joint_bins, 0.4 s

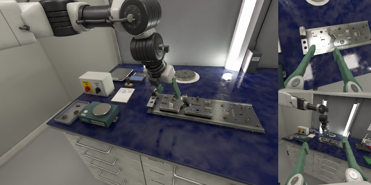R joints 20 49 0 141 -36 1 -136, 446 -149 308, 48 87 -7, 84 -44 31, 124. L joints 113 26 -93 80 -80 -28 -12, 726 271 146, 43 20 -88, 43 -90 1, 68. Torso joints 490. Camera 460 -107 463, 28 78 -56, 91 -41 -12

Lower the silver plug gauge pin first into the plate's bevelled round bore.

127 128 128 127 128 128 127 255 140 127 117 136 127 138 139 143 129
